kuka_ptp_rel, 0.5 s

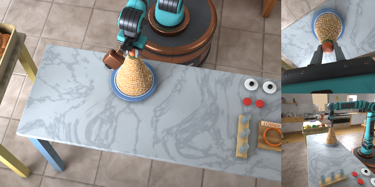R joints 0 4 88 0 87 5, 702 0 268, 1 0 -100, 8 100 0, 32. Camera 1485 315 1620, -41 -15 -90, -33 95 -1

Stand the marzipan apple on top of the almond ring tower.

PTP_REL {A1 -0.02, A2 -0.11, A3 0.40, A4 0.00, A5 -0.29, A6 0.02}
GRIP(29.0)
